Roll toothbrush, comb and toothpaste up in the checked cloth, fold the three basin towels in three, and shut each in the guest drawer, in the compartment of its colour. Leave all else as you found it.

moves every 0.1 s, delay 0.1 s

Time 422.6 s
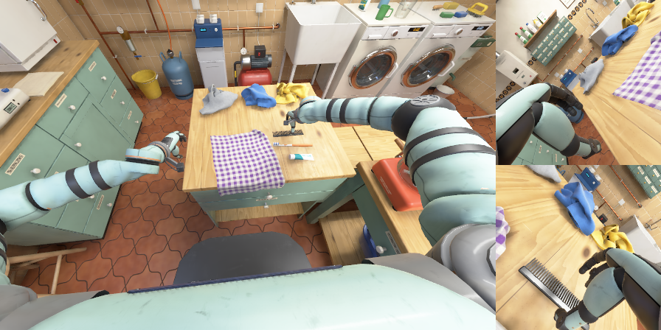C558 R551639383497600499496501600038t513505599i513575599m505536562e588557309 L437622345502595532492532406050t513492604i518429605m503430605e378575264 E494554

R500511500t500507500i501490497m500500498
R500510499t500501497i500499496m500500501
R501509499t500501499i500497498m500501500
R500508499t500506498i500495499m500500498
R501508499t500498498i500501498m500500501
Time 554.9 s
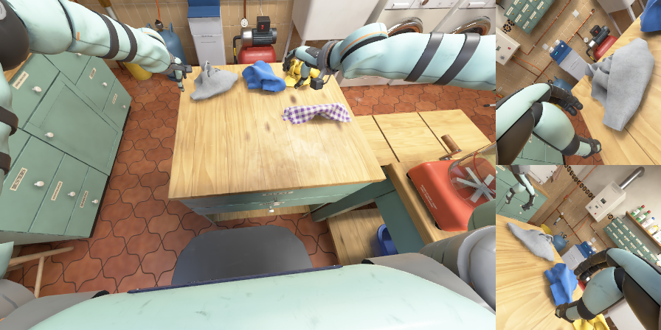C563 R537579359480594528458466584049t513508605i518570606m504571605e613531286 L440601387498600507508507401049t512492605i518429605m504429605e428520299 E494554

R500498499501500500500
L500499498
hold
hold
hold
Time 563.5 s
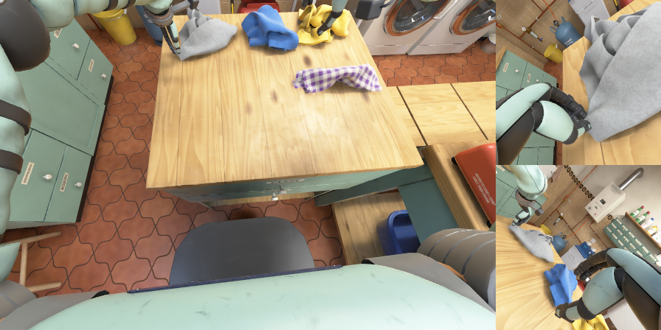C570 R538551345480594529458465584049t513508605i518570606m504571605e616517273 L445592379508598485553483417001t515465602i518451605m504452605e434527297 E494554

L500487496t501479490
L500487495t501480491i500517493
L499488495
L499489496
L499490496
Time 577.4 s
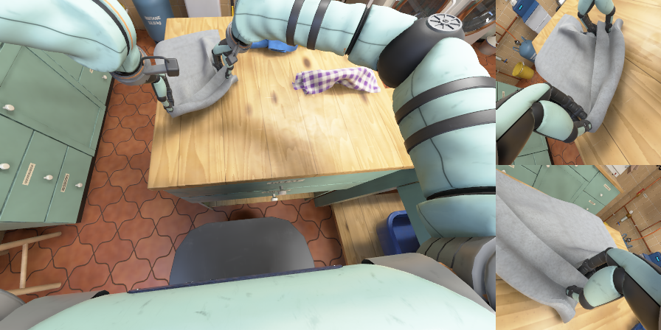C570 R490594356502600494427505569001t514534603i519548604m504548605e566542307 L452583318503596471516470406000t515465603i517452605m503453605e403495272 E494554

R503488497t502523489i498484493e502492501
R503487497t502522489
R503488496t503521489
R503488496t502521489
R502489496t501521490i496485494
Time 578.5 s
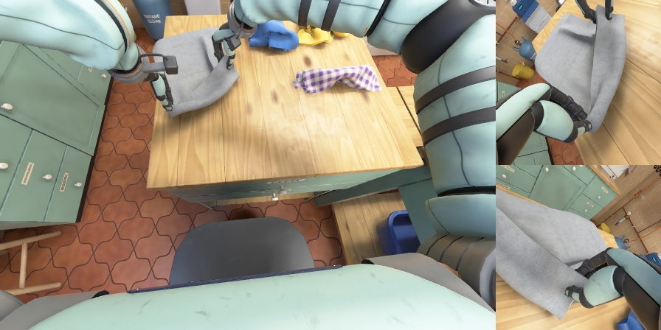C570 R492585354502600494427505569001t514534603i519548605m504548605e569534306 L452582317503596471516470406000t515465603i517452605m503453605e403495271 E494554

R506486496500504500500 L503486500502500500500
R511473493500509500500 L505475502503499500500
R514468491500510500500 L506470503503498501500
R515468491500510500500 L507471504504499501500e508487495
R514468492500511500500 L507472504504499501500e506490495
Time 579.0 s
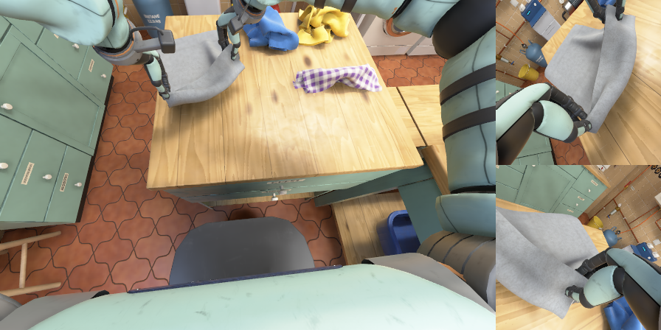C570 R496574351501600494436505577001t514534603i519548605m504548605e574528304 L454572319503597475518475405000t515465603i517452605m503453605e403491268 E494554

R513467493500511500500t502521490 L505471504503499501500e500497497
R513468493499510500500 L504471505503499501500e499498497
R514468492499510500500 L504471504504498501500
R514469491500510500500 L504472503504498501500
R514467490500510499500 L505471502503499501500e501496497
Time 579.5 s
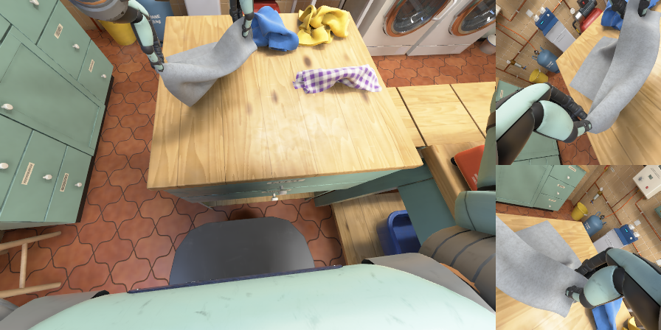C570 R503557347499600494454505588001t513534603i519548605m504548605e580515300 L456556322503598482521482404000t515465603i517452605m503453605e405487264 E494554

R512468487499508499500 L504469498502501500500e497500497
R509469485499507500500 L502469494502502500500e496497493
R508469483500506500500 L502470493e498497494
R509468482500506499500 L504469493501502500500e498500497
R509469482499506499500 L504468494501503500500e499499497
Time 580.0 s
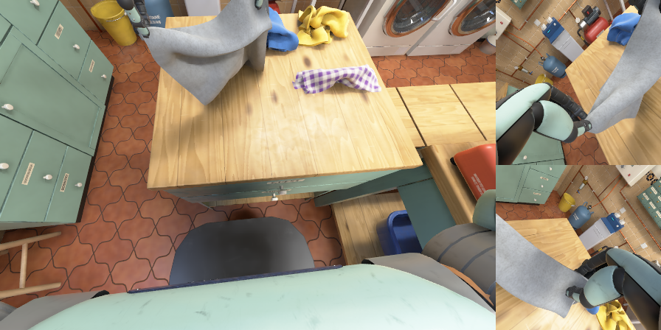C570 R508540339499600494467505594002t513534603i519548605m504549605e584504293 L458540321502599485519485403000t515465603i517452605m503453605e403484261 E494554

R508469482499506500500 L502467495501503501500e499498498
R507469481499506500500 L502468494e500500500
R507469481499506499500 L503469495501502500500e501501502
R507469483499506499500 L503469496501503500500e502501503
R506468485499506500500 L503469496e504497501
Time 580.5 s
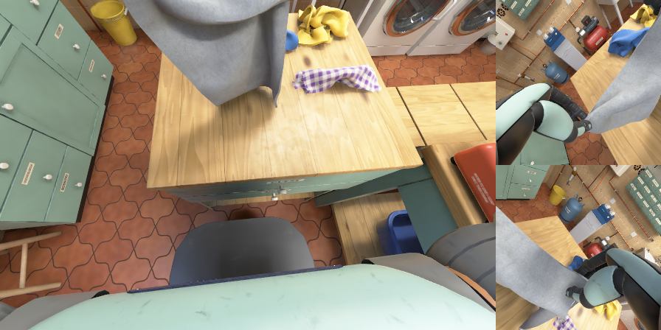C570 R512524329498600493478507597002t513534603i519548605m504549605e585494286 L459523319501599487514487402000t515465603i517452605m503453605e402484259 E494554

R506469484499506500500 L503470494500502500500e505498502
R507468482499507499500 L504469492501503500500e504498502
R507468482500507499500 L503469492e504499503
R507468483500506500500 L502469492501502500500e506497503
R508468484499506500500 L503470492501502501500e508496502
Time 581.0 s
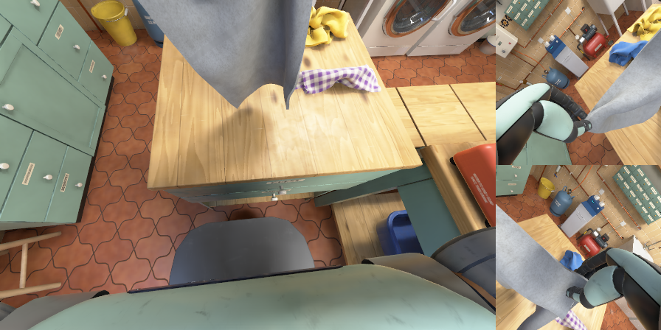C570 R515507320498600492491508599002t512534603i519548605m504549605e585484278 L461506316501599488511488401000t515465603i517452605m503453605e404482259 E494554

R508469485499505499500e495491492 L504471493501502501500e509497504
R505481490500503499500e496498499 L503482495
hold
hold
hold
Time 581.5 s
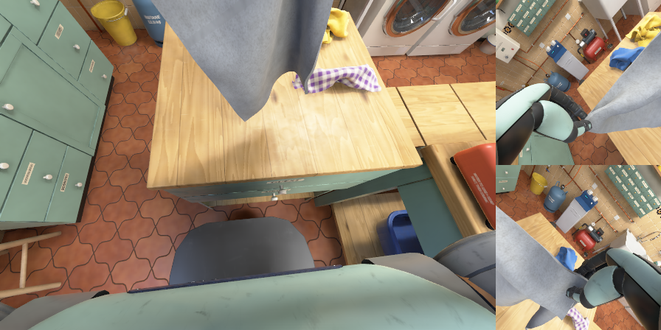C570 R517497315497600492497508600002t512534603i519548605m504549605e583480273 L462497314499599489508489401000t515465603i517452605m503453605e407480259 E494554

hold
L501498498
hold
R500498498
hold
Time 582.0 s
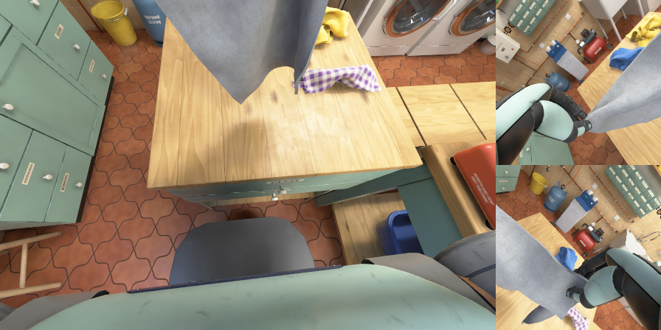C570 R517497315498600492497508600002t512534603i519548605m504549605e583480273 L462497314499599489508489401000t515465603i517452605m503453605e407480259 E494554

hold
hold
hold
hold
hold
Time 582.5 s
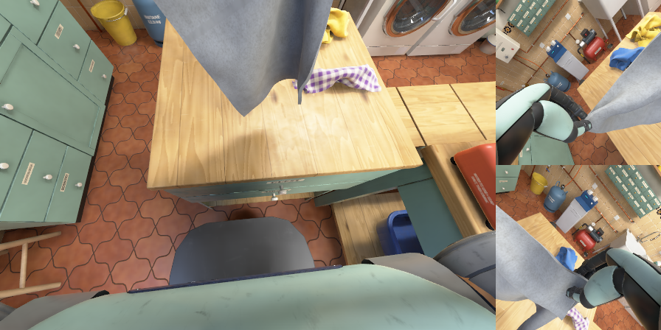C570 R517497315498600492497508600002t512534603i519548605m504549605e583480273 L462497314499599489508489401000t515465603i517452605m503453605e407480259 E494554

hold
hold
hold
hold
hold
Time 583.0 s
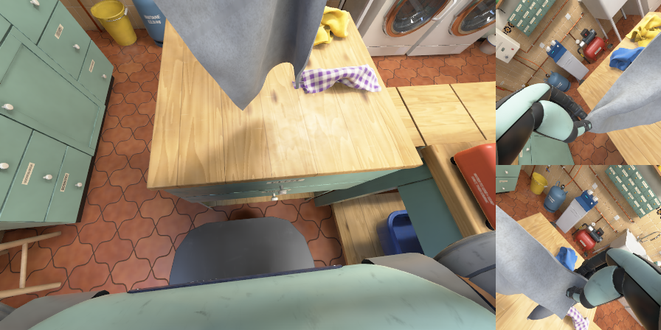C570 R517497315498600492497508600002t512534603i519548605m504549605e583480273 L462497314499599489508489401000t515465603i517452605m503453605e407480259 E494554

hold
hold
hold
hold
hold
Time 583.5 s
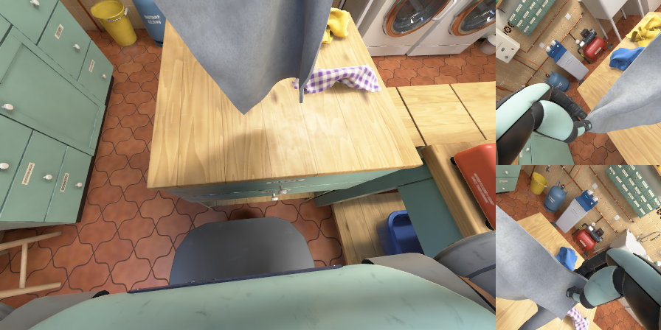C570 R517497315498600492497508600002t512534603i519548605m504549605e583480273 L462497314499599489508489401000t515465603i517452605m503453605e407480259 E494554

hold
hold
hold
hold
hold
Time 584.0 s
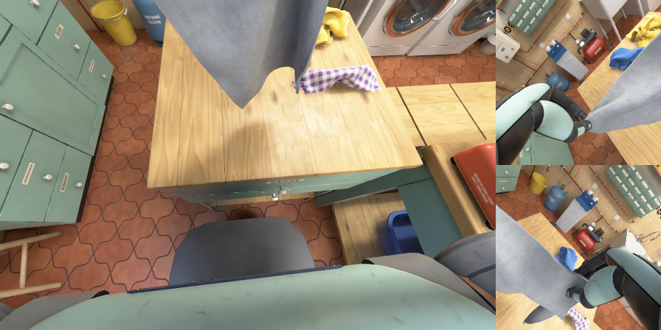C570 R517497315498600492497508600002t512534603i519548605m504549605e583480273 L462497314499599489508489401000t515465603i517452605m503453605e407480259 E494554

hold
hold
hold
hold
hold
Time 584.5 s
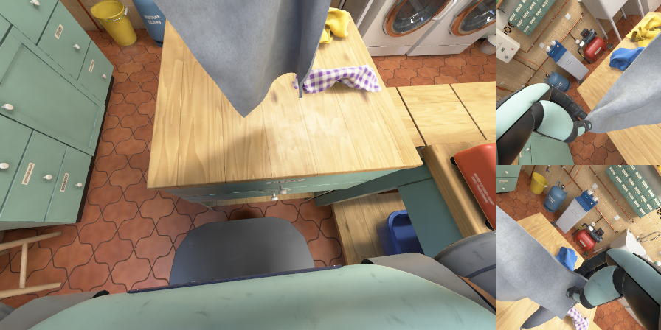C570 R517497315498600492497508600002t512534603i519548605m504549605e583480273 L462497314499599489508489401000t515465603i517452605m503453605e407480259 E494554

hold
hold
hold
hold
hold
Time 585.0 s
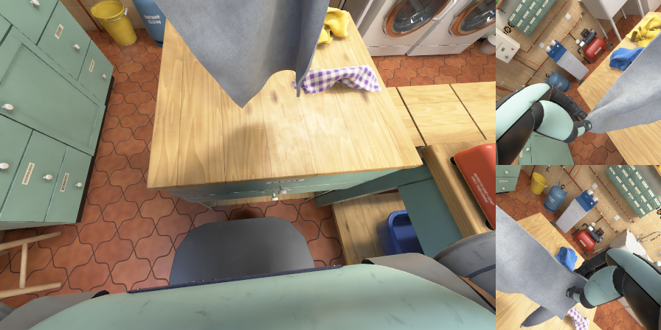C570 R517497315498600492497508600002t512534603i519548605m504549605e583480273 L462497314499599489508489401000t515465603i517452605m503453605e407480259 E494554

hold
hold
hold
hold
hold
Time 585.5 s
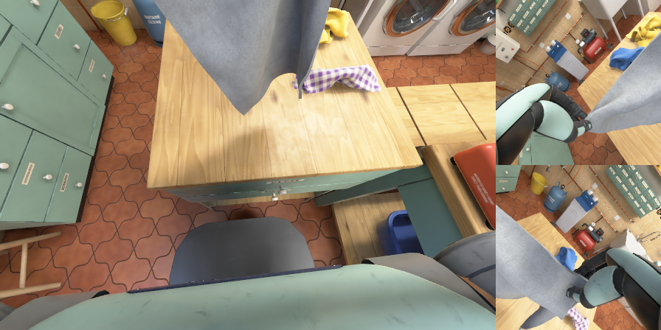C570 R517497315498600492497508600002t512534603i519548605m504549605e583480273 L462497314499599489508489401000t515465603i517452605m503453605e407480259 E494554

hold
hold
hold
hold
hold
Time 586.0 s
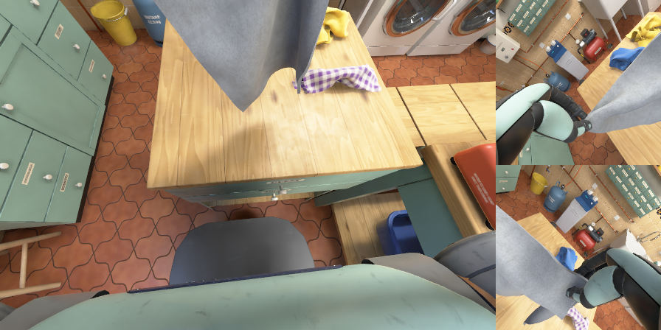C570 R517497315498600492497508600002t512534603i519548605m504549605e583480273 L462497314499599489508489401000t515465603i517452605m503453605e407480259 E494554

hold
hold
hold
hold
hold
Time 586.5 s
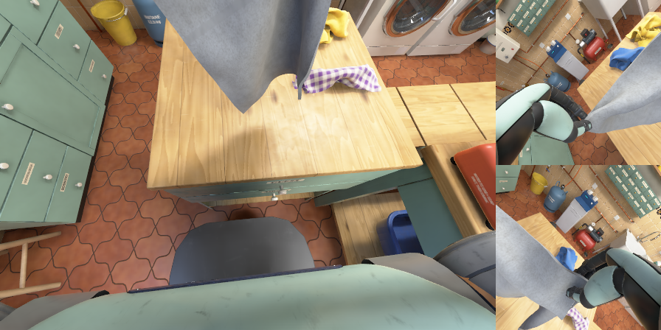C570 R517497315498600492497508600002t512534603i519548605m504549605e583480273 L462497314499599489508489401000t515465603i517452605m503453605e407480259 E494554

hold
hold
B492500500
B478500500
B465501500
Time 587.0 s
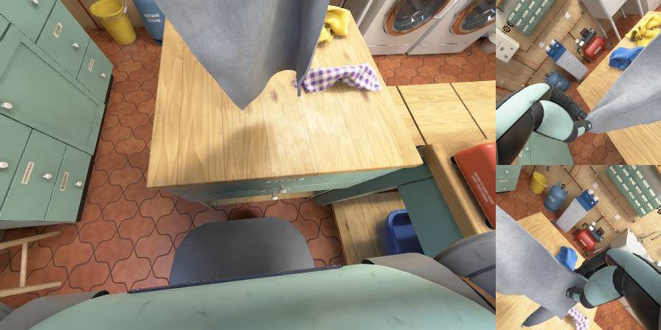C570 R517497315498600491497509600002t512534603i519548605m504549605e583479272 L462497314499599488508488401000t515465603i517452605m503453605e407480258 E494554

B454501500
B446501501
B444501501
B448500500
B455500500
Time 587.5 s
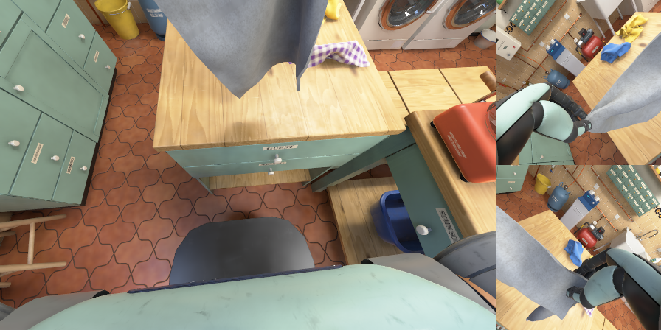C570 R517496315498600492497508600002t512534603i519548605m504549605e583480277 L462496314499599490508490401000t515465603i517452605m503453605e407480263 E494554

B465501500
B479501500
hold
hold
hold
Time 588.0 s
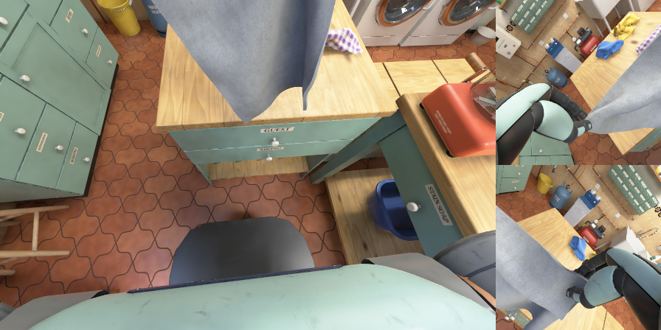C570 R517497316498600492497508600002t512534603i519548605m504549605e583480275 L462497315499599489508489401000t515465603i517452605m503453605e408481261 E494554

hold
hold
hold
hold
hold
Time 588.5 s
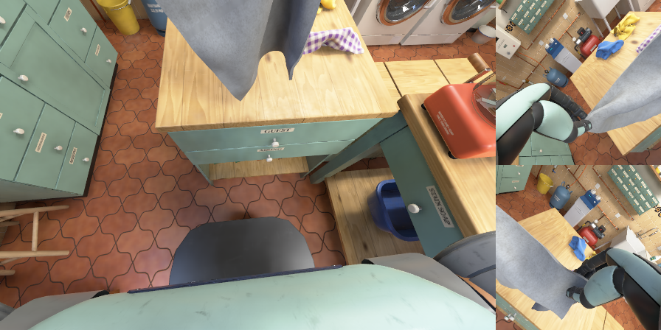C570 R517496315498600492497508600002t512534603i519548605m504549605e583480274 L462497314499599489508489401000t515465603i517452605m503453605e407480259 E494554

hold
hold
hold
hold
hold
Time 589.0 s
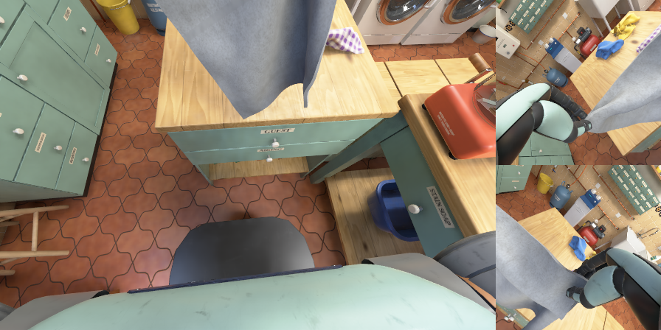C570 R517497315498600492497508600002t512534603i519548605m504549605e583480273 L462497314499599489508489401000t515465603i517452605m503453605e407480259 E494554

hold
hold
hold
hold
hold
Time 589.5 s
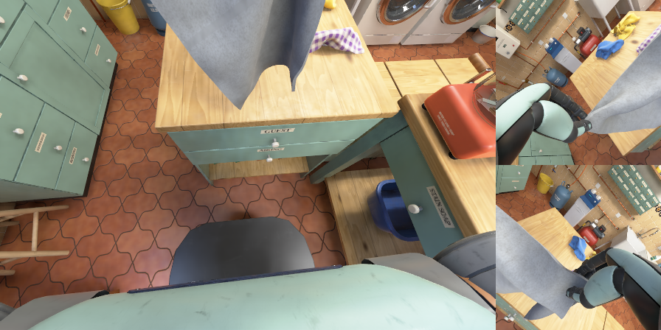C570 R517497315498600491497508600002t512534603i519548605m504549605e583480273 L462497314499599489508489401000t515465603i517452605m503453605e407480259 E494554

hold
hold
hold
hold
hold
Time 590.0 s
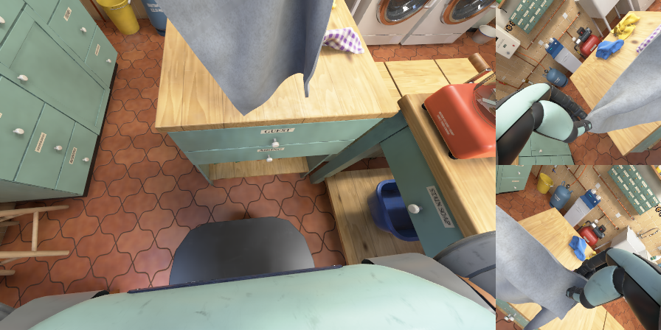C570 R517497315498600492497508600002t512534603i519548605m504549605e583480273 L462497314499599489508489401000t515465603i517452605m503453605e407480259 E494554

hold
hold
hold
hold
hold
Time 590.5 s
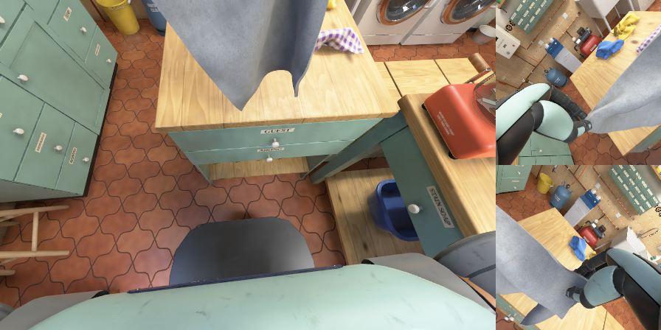C570 R517497315498600492497508600002t512534603i519548605m504549605e583480273 L462497314499599489508489401000t515465603i517452605m503453605e407480259 E494554

hold
hold
hold
hold
hold
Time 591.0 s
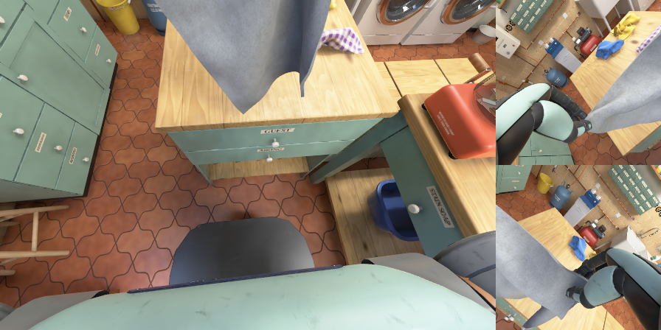C570 R517497315498600492497508600002t512534603i519548605m504549605e583480273 L462497314499599489508489401000t515465603i517452605m503453605e407480259 E494554

hold
hold
hold
hold
hold
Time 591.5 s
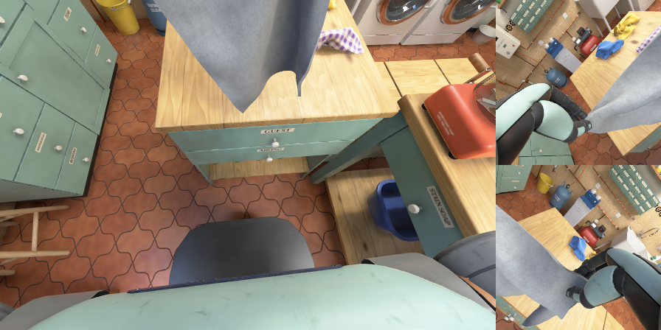C570 R517497315498600492497508600002t512534603i519548605m504549605e583480273 L462497314499599489508489401000t515465603i517452605m503453605e407480259 E494554

hold
R499499492499500500500 L498499492499500500500
R498500485497500500500 L497500486497500500500
R497499482496500499500e498499500 L496500483497500500500
R497499481496500499500e497500502 L495500483497500499500
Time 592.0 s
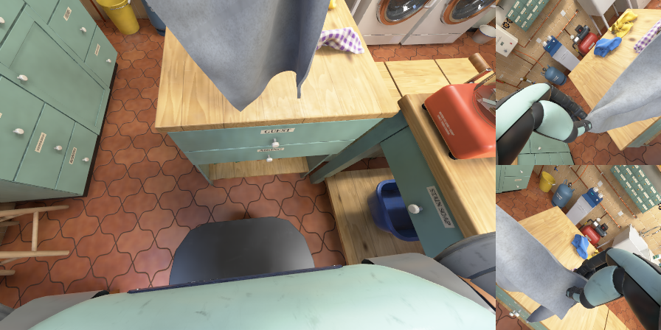C570 R517497311498599489497511599002t512534603i519547605m504549605e583479272 L461497310499599486508486401000t515465603i517452605m503453605e406480257 E494554

R496499483496501500500e497499501 L495499484496500499500
R496500485496501500500 L496501487496500500500e496503500
R497508491497500499500 L498510492497501500500e494509507
R497517498498500499500 L499518497497500500500e492511508
R497520501498500500500 L499522500497500500500
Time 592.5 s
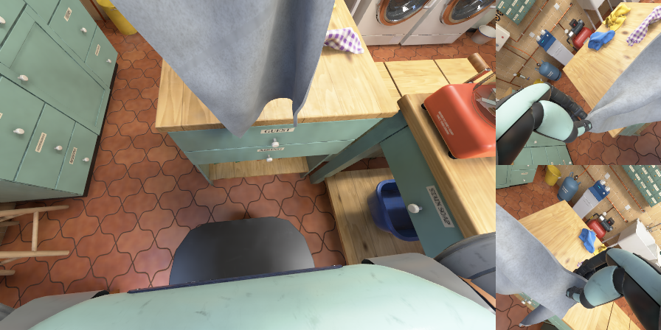C570 R514500304499598483498517598002t512534603i519547605m504549605e583479272 L459501304500598481508481402000t515465603i517452605m503453605e402482256 E494554

R498521501497500500500 L499522500
R499522500497500500500 L498520499498500500500
R499522499498500500500 L498518499497500500500
R499522499498500500500 L498519500497500499500
R499520499498500500500 L498519500
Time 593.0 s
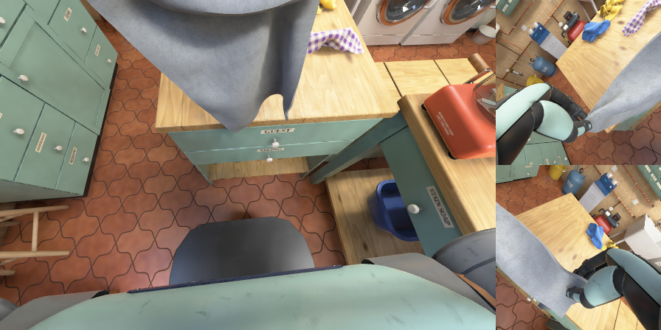C570 R513513305499598478498522598002t512534603i519547605m504549605e584483276 L458514304500597476508476403000t515465603i517452605m503453605e398486258 E494554

R500511499 L498511500499500500500
R500502499
L501498498
hold
hold
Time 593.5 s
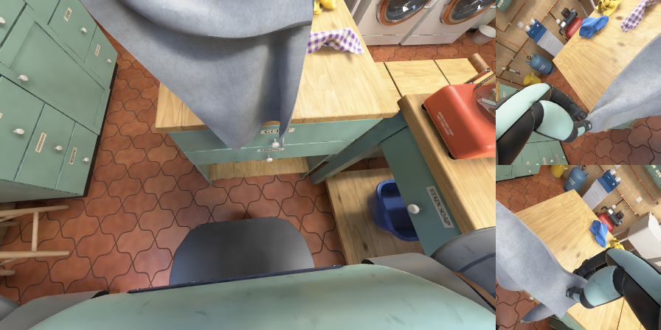C570 R513518305499597477498523597002t512534603i519547605m504549605e585485278 L457518305501597474508474404000t515465603i517452605m503453605e397489259 E494554

hold
hold
R501499500
hold
hold
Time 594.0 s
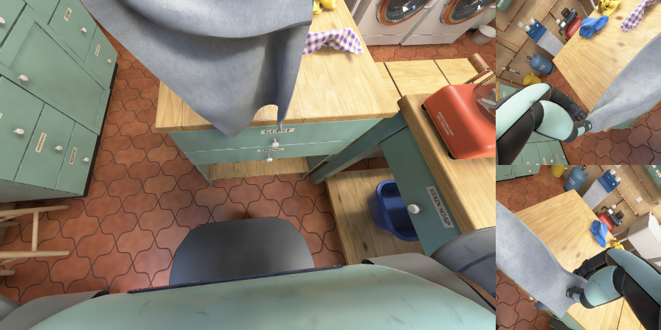C570 R513518305499597477498523597002t512534603i519547605m504549605e585485278 L457518305501597474508474404000t515465603i517452605m503453605e397489259 E494554

hold
hold
hold
hold
hold
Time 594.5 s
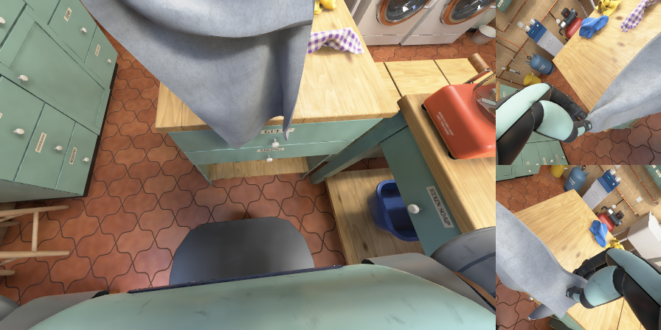C570 R513518305499597477498523597002t512534603i519547605m504549605e585485278 L457518305501597474508474404000t515465603i517452605m503453605e397489259 E494554

hold
hold
hold
hold
hold
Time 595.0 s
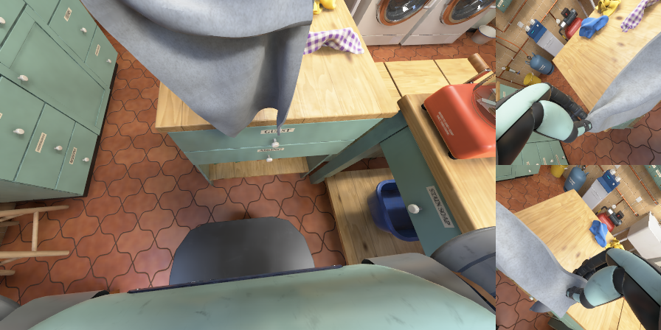C570 R513518305499597477498523597002t512534603i519547605m504549605e585485278 L457518305501597474508474404000t515465603i517452605m503453605e397489259 E494554

hold
hold
hold
hold
hold
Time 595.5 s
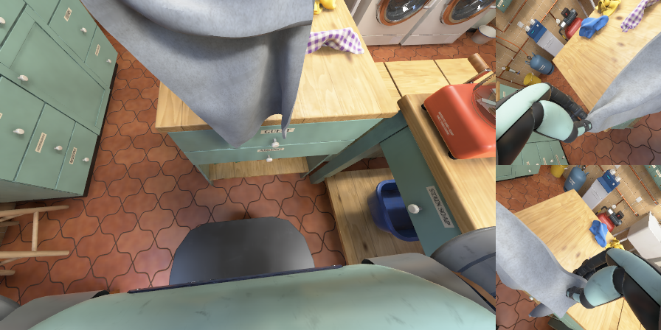C570 R513518305499597477498523597002t512534603i519547605m504549605e585485278 L457518305501597474508474404000t515465603i517452605m503453605e397489259 E494554

hold
hold
hold
hold
hold
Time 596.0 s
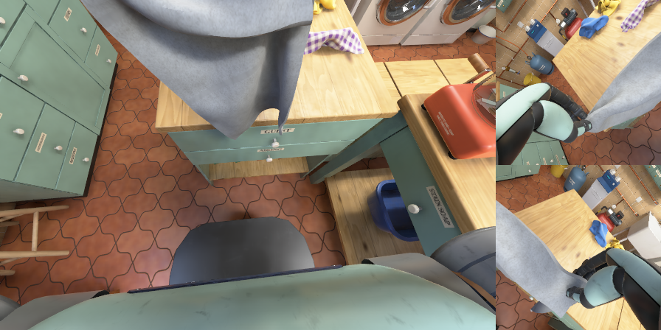C570 R513518305499597477498523597002t512534603i519547605m504549605e585485278 L457518305501597474508474404000t515465603i517452605m503453605e397489259 E494554

hold
hold
hold
hold
hold
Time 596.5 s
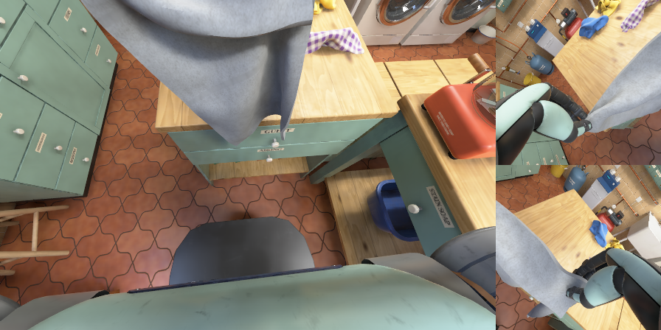C570 R513518305499597477498523597002t512534603i519547605m504549605e585485278 L457518305501597474508474404000t515465603i517452605m503453605e397489259 E494554

hold
hold
hold
hold
hold
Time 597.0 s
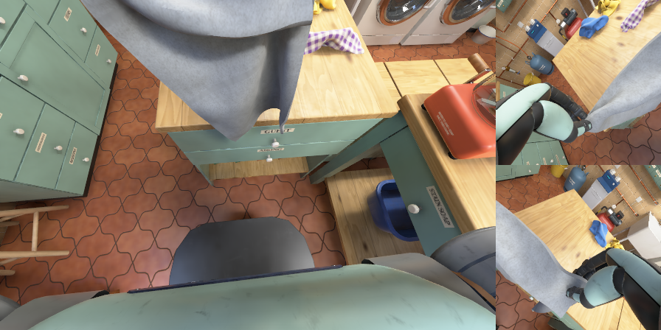C570 R513518305499597477498523597002t512534603i519547605m504549605e585485278 L457518305501597474508474404000t515465603i517452605m503453605e397489259 E494554

hold
hold
hold
hold
hold
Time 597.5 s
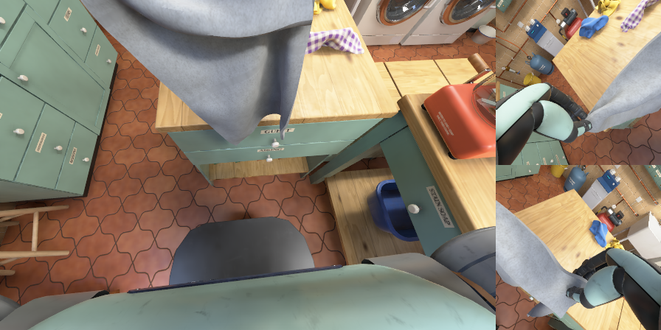C570 R513518305499597477498523597002t512534603i519547605m504549605e585485278 L457518305501597474508474404000t515465603i517452605m503453605e397489259 E494554

hold
hold
hold
hold
hold
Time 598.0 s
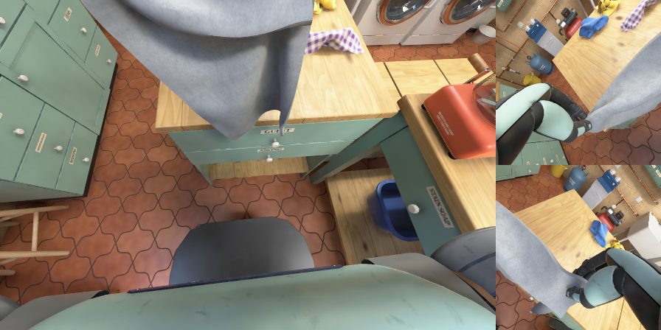C570 R513518305499597477498523597002t512534603i519547605m504549605e585485278 L457518305501597474508474404000t515465603i517452605m503453605e397489259 E494554

hold
hold
hold
hold
hold
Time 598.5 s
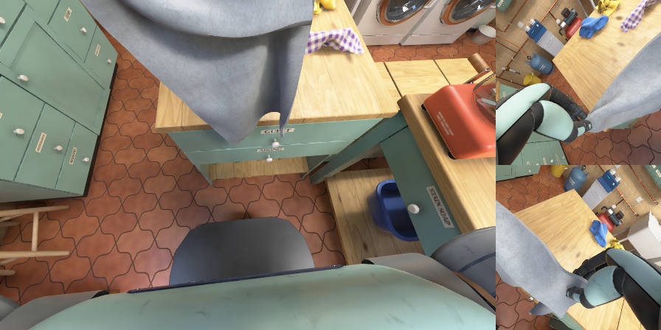C570 R513518305499597477498523597002t512534603i519547605m504549605e585485278 L457518305501597474508474404000t515465603i517452605m503453605e397489259 E494554

R501499491 L500499492
R502500484 L501500484501500500500
R502499482501500500500 L501500481
R502499482 L500499482501500500500
R502500483501500500500 L501500483501500500500
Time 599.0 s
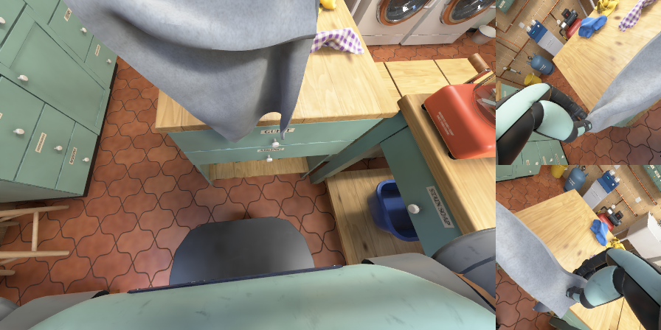C570 R513518299499598478498522598002t512534603i519547605m504549605e587484276 L457519299501597476508476403000t515465603i517452605m503453605e395488256 E494554

R501499484 L502500483501500500500
R501499483501500500500 L501500482
R502501483 L500501484501500500500
R501507490 L500507491500500500500
R500514498499500500500 L501514499
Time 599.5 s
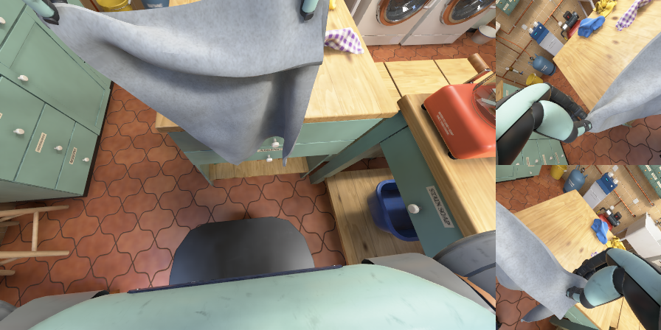C570 R514520291499598480498520598002t512534603i519547605m504549605e589482272 L457520290501598478508478403000t515465603i517452605m503453605e392488252 E494554

R500518502498500500500 L501517503498500500500
R500519502498500500500 L501518503
R500517501498500500500 L501517501498500500500
R500515502 L500516501
R500510511 L499510510
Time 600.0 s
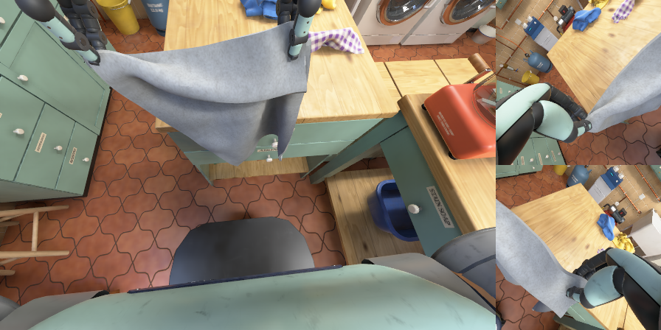C570 R514530292499597477498523597002t512534603i519547605m504549605e589485275 L458530291501597475508475404000t515465603i517452605m503453605e391491254 E494554

R499504520 L498505520
R498502525 L498503525
R498502526 L498503525
R498502525 L497503524
R497501524 L496502523
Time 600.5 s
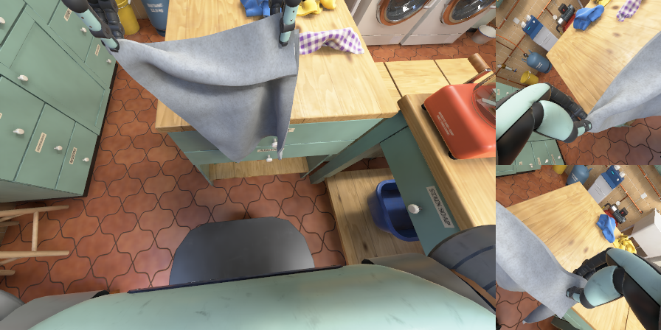C570 R513533304499597476498524597002t512534603i519547605m504549605e588489281 L457534304501597474508474404000t515465603i517452605m503453605e392494260 E494554

R498502524 L496502524
R499504525 L496503524
R499507524 L497506523
R499509522 L499508522
R499509520 L500509521
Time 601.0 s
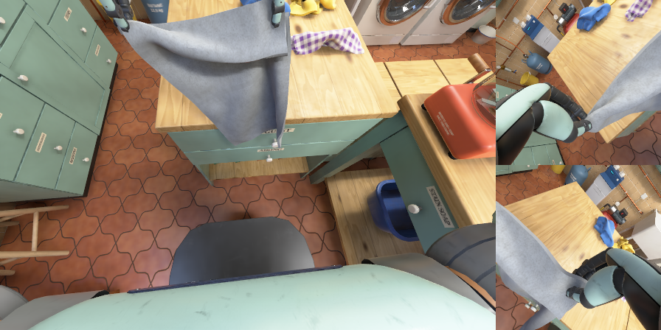C570 R512536319499597476498524597002t512534603i519547605m504549605e585494286 L455537318501597474508474404000t515465603i517452605m503453605e395498266 E494554

R499508520e494515513 L499510519
R499509520 L498509519
R498510521 L498507520
R498509521 L498508521
R497508520 L498510521
